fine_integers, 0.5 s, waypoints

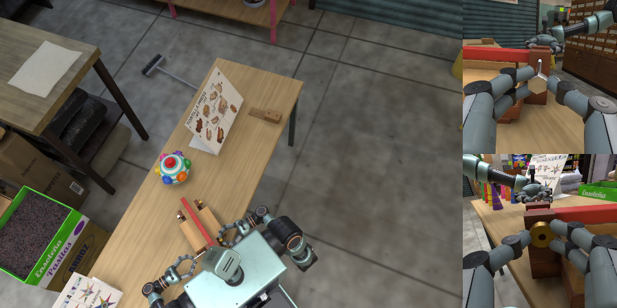R 315 -59 104, 10 99 -6, 99 -10 0, 19, tips 0 -18 144, 12 19 146, -12 18 145. L 322 120 104, -1 -100 2, -100 1 0, 14, tips 0 15 144, 12 -15 146, -12 -16 146. Base. Camera -167 3 1845, 43 -19 -88, -59 -80 -11
31536,-5926,10361,-13300,-11948,-12560,1895,0,-1765,14417,1152,1916,14604,-1152,1763,14543,32233,12040,10413,11880,-12001,12140,1352,0,1527,14428,1152,-1452,14565,-1152,-1619,14564,0,0,0

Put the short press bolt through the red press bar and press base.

31542,-5910,10371,-13301,-11948,-12559,397,0,462,13373,1152,-106,13782,-1152,159,13939,32192,10880,10451,11547,-12532,12640,30,0,-809,13302,1151,501,13699,-1151,569,13571,-2,-22,-1
